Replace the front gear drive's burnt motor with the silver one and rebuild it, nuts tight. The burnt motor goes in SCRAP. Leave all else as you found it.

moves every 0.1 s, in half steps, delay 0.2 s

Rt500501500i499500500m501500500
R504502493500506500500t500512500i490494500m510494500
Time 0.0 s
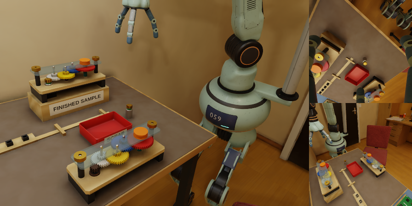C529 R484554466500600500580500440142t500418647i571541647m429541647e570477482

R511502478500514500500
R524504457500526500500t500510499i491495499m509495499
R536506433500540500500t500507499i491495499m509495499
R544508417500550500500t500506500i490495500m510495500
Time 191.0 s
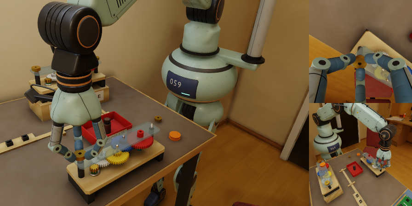C529 R468589348501600498569501572020t500482645i515508645m484509645e506496421

R501502498500614500500
R501502498501614498500i491494495m510492494
R501502498502614501500
R501500498502614501500
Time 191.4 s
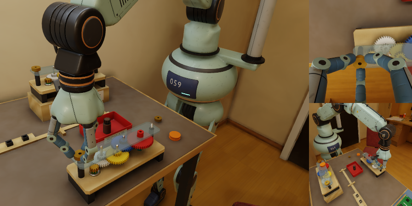C529 R468589348499600498600501507020t500482645i515508645m484510645e506494421

R498500499500616500500
R498502499500618500500
R498500499500616500500i489494495m509491495
R498500499500616500500
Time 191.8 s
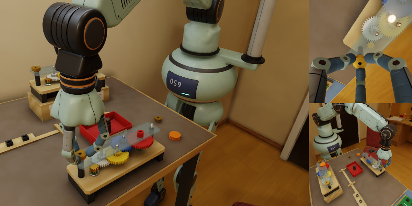C529 R468589348498600500570501428020t500482645i516508645m485510645e507496420

R498500499500614500500
R498502499499614502500
R498502499499616502500
R497500500499618502500
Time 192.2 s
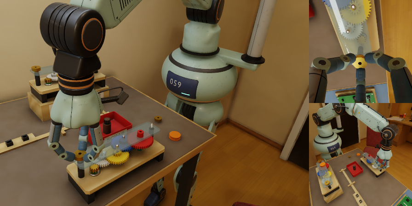C529 R468589347499600501491501400020t500482645i516508645m485509645e507498420

R497500500498618499500
R497500500497614500500
R499500502499616502500
R499500502500614500500
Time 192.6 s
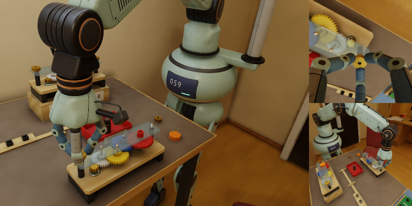C529 R468589347500600501418500443020t500481646i515507645m485509645e506499420

R499502502500616500500
R499500502499618502500
R499500502499614502500t500510496i490496495m508492495
R499502502499616502500
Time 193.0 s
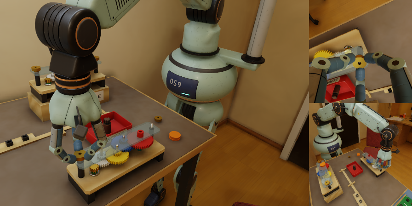C529 R467589347501600501404500527020t500481646i515507645m484509645e506498420

R499500502502614501500
R500500500502616501500
R500502500500614503500
R502500501499610502500
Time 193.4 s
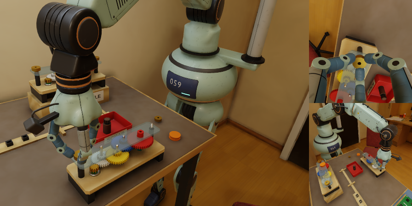C529 R467589348500600500458500591020t500481646i515508645m484508645e506498420

R502500501500568500500
R500500500500526500500
hold
hold
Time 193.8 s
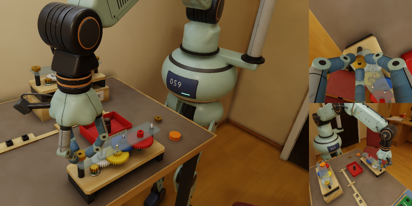C529 R467589348500600500527500596020t500482646i514509645m483508645e506497420

Rt500507497i493495497m508494496
R501500498t500502499i498498499m503498499
R501500498500498500500t500499500i501501500m499500500
R501502498500494500500t500497500i502501500m498501500
R501502498500472500500t500498500
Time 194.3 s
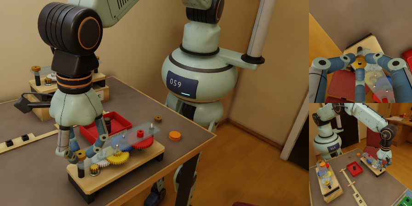C529 R467589348500600500529500596021t500481646i515509646m483509646e506497420

R501500498500444500500
R500500500500418500500
R500500500501398498500
R500500500501390498500i501501500
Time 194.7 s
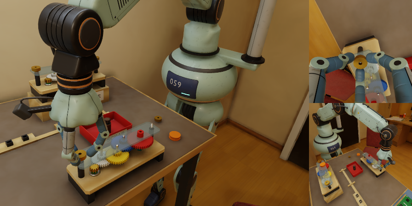C529 R468589347500600500500500600025t500479646i517510646m481510645e506497420

R500500500500386500500t500499500i502501500m499501500
R500500500500388500500i502501500
R500500500500386500500
R500502500501388498500t500499501m500501501
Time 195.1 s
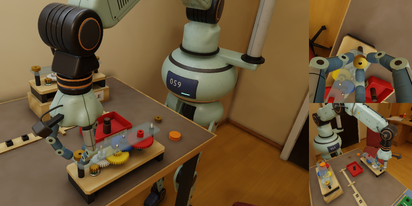C529 R468589348500600500427500568027t500479646i518511646m481510645e506497420

R500500500501390498500t500499501i501500501m499501501
R500500500501386498500
R500500500498386499500t500499500
R500500500498386499500
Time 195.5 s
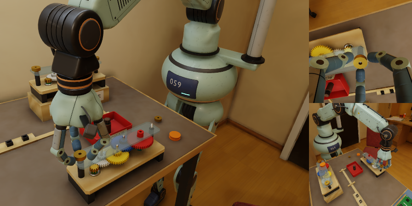C529 R468590348500600500400500491030t500477647i520511646m480511646e506497420

R500500500501386498500
R500500500501388498500
R500500500500388500500
R500500500500386500500
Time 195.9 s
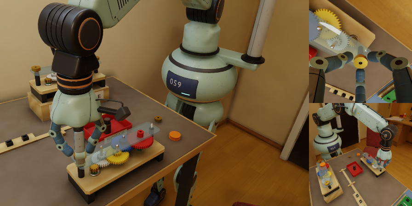C529 R468590348500600500441500419030t500476647i520511647m480511646e506497420

R500500500500386500500
R500500500501388498500
R500500500501386498500
R500502500500386500500
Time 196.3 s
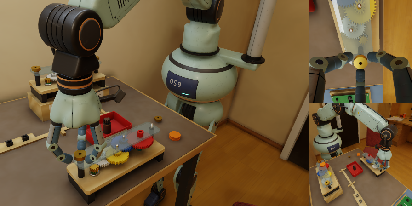C529 R468590347500600500521500402031t500476647i520511647m480511646e506497420

R500500500500388500500
R500500500500386500500
R500500500500386500500
R500500500500390500500
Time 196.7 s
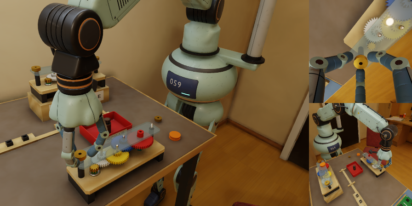C529 R468590348500600500588500452031t500476647i520511647m480511646e506497420

R500500500501396498500
R500500500501434498500
R500500500500476500500
hold
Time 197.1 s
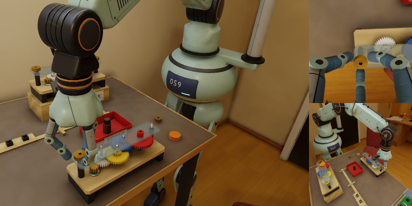C529 R468590348500600500596500527031t500476647i520511647m480511646e506498420

hold
Rt500505500i495497500m504498500
hold
Rt500505500i495497500m504498500
R502500501500506500500t500505500i499499499m504498500
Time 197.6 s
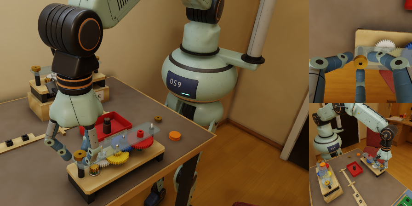C529 R468590348500600500595500531029t500477647i519511647m480511646e506497420

R502500501500528500500t500501500i497499499m501499500
R500500500500554500500t500504498i492496496m506496497
R500502500500582500500t500508495i488494494m510494494
R500502500500604500500t500508496i489494495
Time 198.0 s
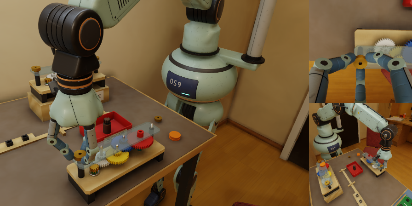C529 R468590348500600500598500522023t500481647i517509647m483510647e506497420

R500500500500610500500t500509496i488494494m510494494
R500500500500610503500t500510496i487493494m511493494
R500500500500612503500i486492493m512492494
R500498500500612500500
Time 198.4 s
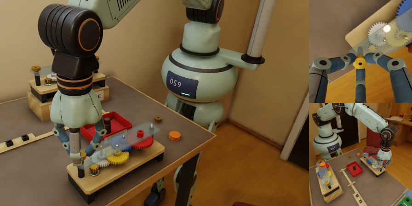C529 R468590347500600500588500453020t500482646i515508646m484510646e506497420

R500500500500614500500t500510495
R499500502500612500500
R500500503499612502500
R500500500499612502500
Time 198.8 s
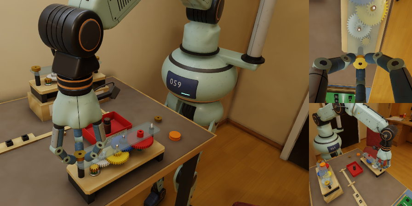C529 R468590347500600501524501403020t500482646i515508646m484509646e506498420

R500500500500612500500
R500500500500612500500
R502500501500614500500
R502500501499614502500m512491493
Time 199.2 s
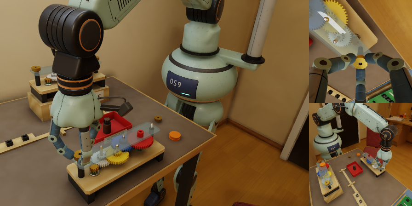C529 R468590347500600500443500418020t500482646i515509646m484510646e506497420

R500500500499612502500
R500498500500610500500
R502500501500612500500
R502500501500612500500
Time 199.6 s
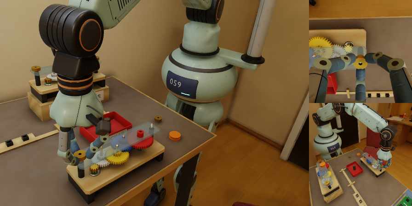C529 R468590347500600500401500488020t500482646i515509646m484509646e506497420

R502498501500614500500
R500500500502614501500
R500500500502614501500
R500500500499612502500
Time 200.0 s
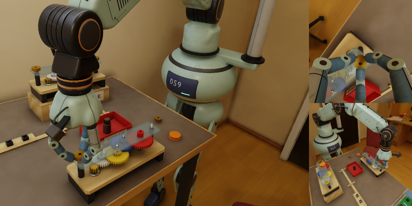C529 R468590348500600500425500566020t500482646i515508647m484509646e506497420

R500500500499610502500
R500498500500604500500
R500500500500566500500
hold
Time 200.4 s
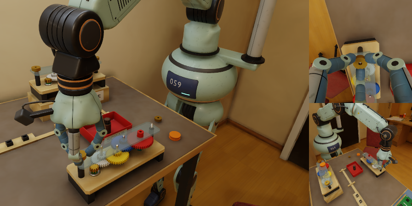C529 R468590348500600500500500600020t500482646i515508646m484509646e506497420

R500498500500504500500t500509497i489494495m510492495
Rt500507497i491495496m507493496
hold
Rt500506498i493496497m506495497
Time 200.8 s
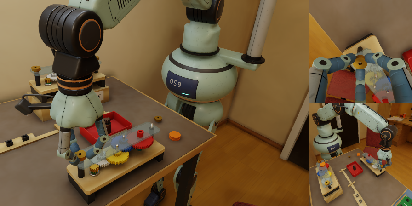C529 R468590348500600500529500596020t500482646i515508647m484509646e506497420

Rt500502499i498499499m502499499
R500500500500494500500t500499500i501500500m499501500
R500500500500472500500t500497500i503502500m498502500
R501500498500444500500t500496500i503502500m497502500
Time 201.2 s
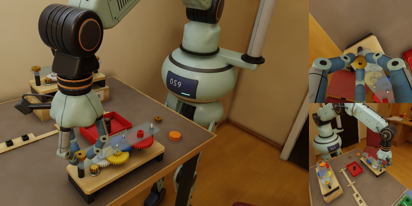C529 R468590348500600500529500596022t500481647i516509647m483509646e506497420

R501500498500416500500
R500500500501398498500t500499500m499500500
R500500500501392498500i502501500
R500500500500388500500m500501500
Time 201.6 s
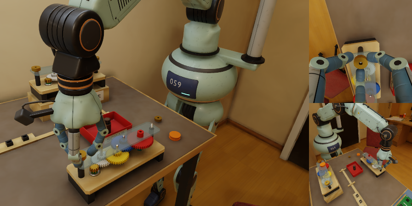C529 R468590347500600500481500598029t500477647i519511647m480511647e506497420

R500500500498386499500t500499500m500501500
R500500500501386498500
R500500500501386498500
R500500500500388500500
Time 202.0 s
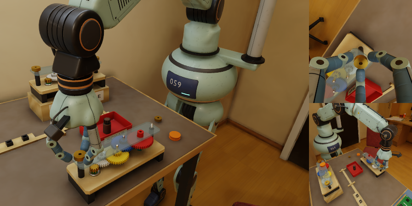C529 R468590347500600500414500551030t500477647i520512647m480512647e506497420

R500500500498388499500
R500500500501388498500
R500500500501386498500
R500500500501386498500
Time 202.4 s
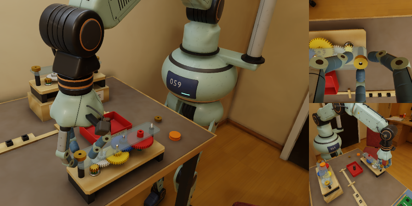C529 R468590347500600500405500470031t500476647i520512647m480512647e506497420

R500500500500388500500
R500500500500388500500
R500500500501390498500
R500500500501388498500
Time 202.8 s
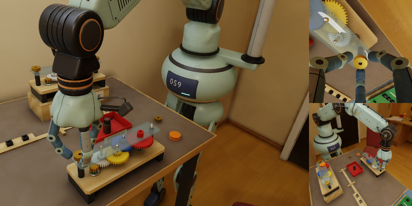C529 R468590347499600500460500408031t500476647i520512647m480512647e506497420

R500500500500386500500
R500500500500386500500
R500500500501390498500
R500500500501388498500
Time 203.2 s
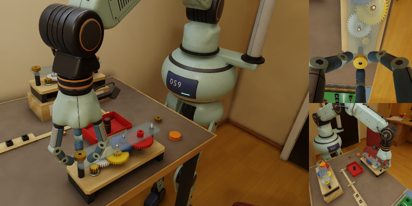C529 R468590347499600500542500409031t500476647i520512647m480512647e506497420

R500500500500388500500
R500500500500388500500
R500500500501386498500
R500500500501394498500
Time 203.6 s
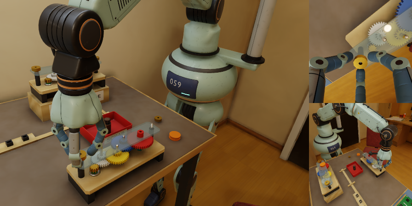C529 R468590347499600500596501471031t500476647i520512647m480512647e506497420

R500500500500434500500
hold
hold
R500500500500500500500
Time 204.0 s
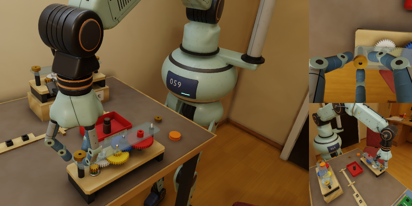C529 R468590347500600500595500531031t500476647i520512647m480512647e506497420

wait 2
Rt500505500i495497500m504497500
hold
R500500500500502500500t500505500i495497500m504497500
R500500500500506500500t500501500i495497499m505498500
R500500500500528500500t500502499i496498498m503499499
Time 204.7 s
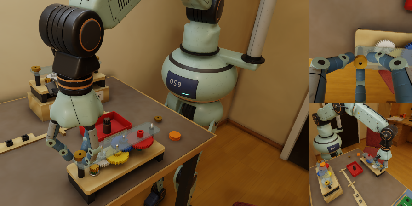C529 R468590347499600500595500532024t500480647i517510647m482510647e506497420

R500500500500554500500t500507497i491495495m508496496
R500500500500582500500t500511495i487493493m511492493
R500500500499602502500t500509496i489495494m509493494
R500500500499610502500t500509496i487495494m510492494
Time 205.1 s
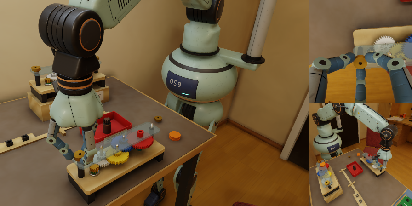C529 R468590348500600500599500511021t500481647i516508647m484510647e506497420

R500498500500612500500t500510496i486494493m511491494
R500498500500614500500t500511495i485494493m512491493
R500500500500614500500
R500498500499612502500
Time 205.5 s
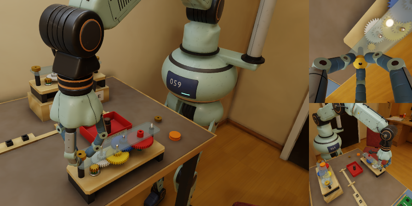C529 R468590348500600500578500437020t500482646i516508646m485509646e506497420

R500498500499612502500i486495493m512490493
R500500500500614500500
R500500500500614500500
R499498502500612500500
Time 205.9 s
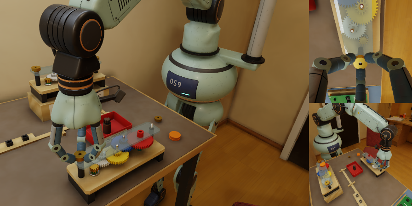C529 R468590348499600500504500400020t500482646i515508646m485509646e506497420

R499498502499614502500
R499500502499612502500
R499498502500610500500
R499498502500612500500
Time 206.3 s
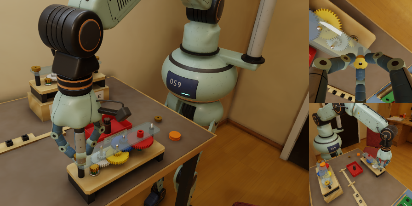C529 R468590347500600500427500432020t500482646i515508646m484509646e506497420

R499500502500614500500
R500498500500612500500
R502498501502614501500
R500500503500612503500
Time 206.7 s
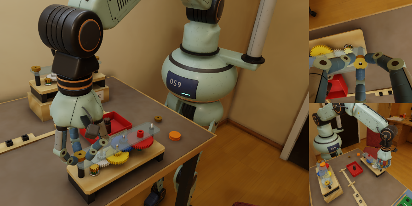C529 R468590347500600500400500509020t500482646i515508646m484509646e506497420

R500500503499610502500
R502498501500612500500
R500498500500614500500
R502500501502614501500
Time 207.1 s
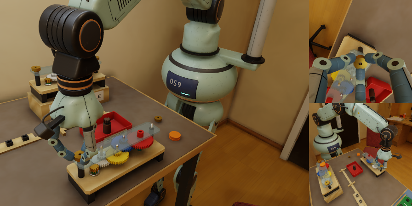C529 R468590347500600500440500580020t500482646i515508646m484509646e506497420

R502498501502604501500
R502498501500566500500
hold
hold
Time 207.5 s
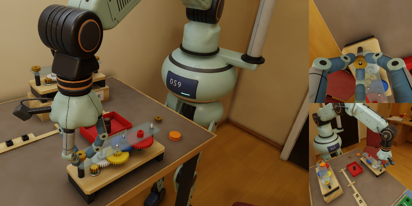C529 R468590348500600501519499598020t500482646i515508646m484509646e506498420

R500500500500500500500
Rt500508497i489496495m509493495
R502498501t500503499i496499499m503497499
R502498501500494500500t500499500i501500500m499500500
R503500500500472500500t500497500i503502500m497502500
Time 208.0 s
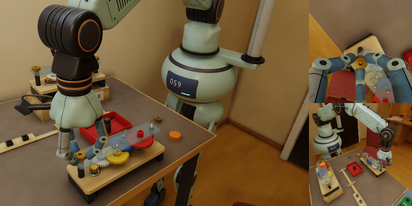C529 R468590348500600500529500596020t500482646i515508646m484509646e506498420

R503500500500444500500t500497499i503502499m497502499
R500500500500418500500
R500500500500400500500t500499500
R500500500500390500500
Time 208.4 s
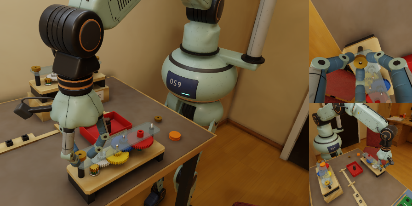C529 R468590348500600500508500600026t500479646i518510647m482510646e506497420

R500500500501390498500
R500500500501388498500i501501500
R500500500500390500500t500499500
R500500500500390500500
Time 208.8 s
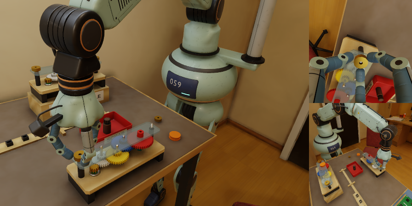C529 R468590348500600500434500575028t500478646i519511646m480511646e506497420

R500500500501388498500m499501500
R500500500501388498500i501500501m499501501
R500500500500388497500
R500500500500388497500
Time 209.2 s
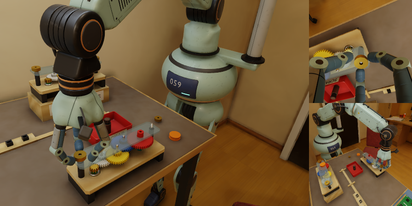C529 R468590348499600500400499502030t500477646i520512646m480511646e506497420

R500500500500390500500
R500500500500390500500
R500500500500390500500
R500500500501388498500
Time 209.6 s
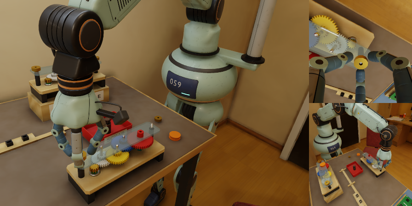C529 R468590348500600500432500427031t500477646i521512647m479512647e506497420

R500500500501390498500
R500500500500388500500
R500500500500390500500
R500500500500390500500
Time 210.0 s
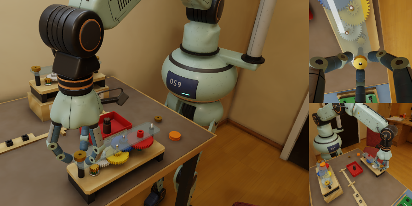C529 R468590348500600500509500400031t500477646i521512647m479512647e506497420

R500500500501388498500
R500500500501388498500
R500500500500390500500
R500500500500390500500
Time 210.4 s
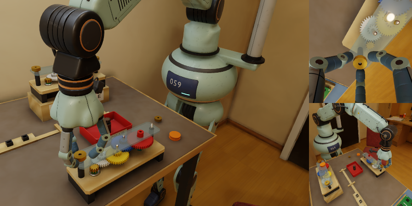C529 R468590348500600500580500440031t500477646i521512647m479512647e506497420

R500500500500396500500
R500500500500436500500
hold
hold
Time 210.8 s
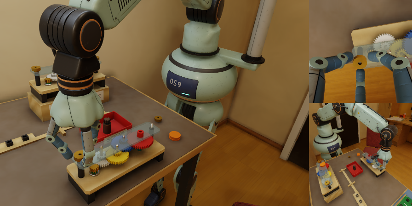C529 R468590348500600500599500516031t500477646i521512647m479512647e506497420

R500500500500500500500
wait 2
Rt500504501i495497500m505497500
hold
R500500500500502500500t500505500i495497500m505497500
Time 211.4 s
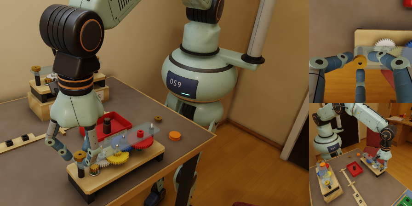C529 R468590348499600500596500527031t500477646i520512647m479512647e506497420

R498500499500506500500t500506500i494497500m505497500
R498500499500528500500t500502499i498499499m502499499
R500500500500554500500t500505497i492496495m507496496
R500502500500582500500t500509495i487493492m511492493
